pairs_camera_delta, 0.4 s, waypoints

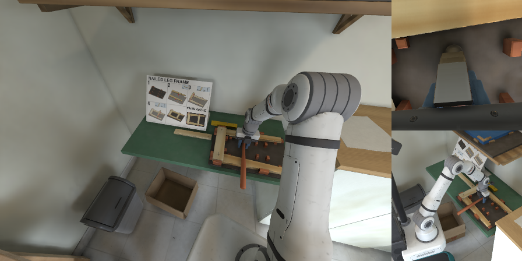R 268 87 814, 1 68 73, 98 15 -15, 31. Base. Head 29 47. Camera 1508, 0 -68 -73

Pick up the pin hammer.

position x=-1 y=+0 z=+0 rotation rx=+0.0 ry=-0.3 rz=+0.2 grip=-31 | base forward=+0 left=+0 turn_left=+0.0 | head pan=+0.1 tilt=+0.0
